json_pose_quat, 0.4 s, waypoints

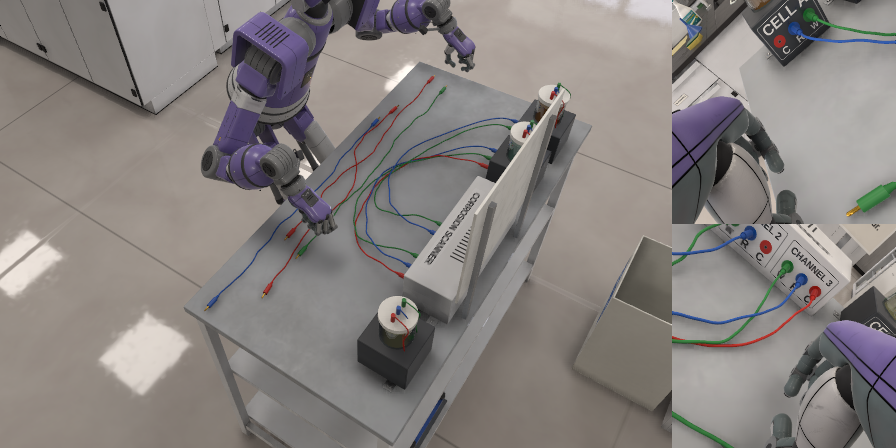R 365 -409 68, 0 -8 -100, 100 1 0, 9, tips 18 30 106, 18 64 108, 6 43 74, -10 40 66. L 363 389 68, 0 8 -100, -100 2 0, 10, tips 18 -29 106, 18 -64 108, 6 -44 74, -10 -40 66. Base. Camera 1008 -1192 1331, -38 51 -78, 83 56 -3
{"right": {"position": [0.365, -0.409, 0.068], "rotation": [0.028, 0.703, 0.710, -0.028], "gripper": 0.009, "thumb": [0.018, 0.030, 0.106], "index": [0.018, 0.064, 0.108], "middle": [0.006, 0.043, 0.074], "ring": [-0.010, 0.040, 0.066]}, "left": {"position": [0.363, 0.389, 0.068], "rotation": [0.026, -0.700, 0.713, 0.029], "gripper": 0.010, "thumb": [0.018, -0.029, 0.106], "index": [0.018, -0.064, 0.108], "middle": [0.006, -0.044, 0.074], "ring": [-0.010, -0.040, 0.066]}, "base": [0.000, 0.000, 0.000]}

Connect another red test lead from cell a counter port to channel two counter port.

{"right": {"position": [0.363, -0.409, 0.069], "rotation": [0.030, 0.703, 0.710, -0.027], "middle": [0.006, 0.044, 0.074]}, "left": {"position": [0.361, 0.389, 0.069], "rotation": [0.027, -0.700, 0.713, 0.027], "ring": [-0.010, -0.041, 0.065]}, "base": [-0.089, -0.014, -0.002]}
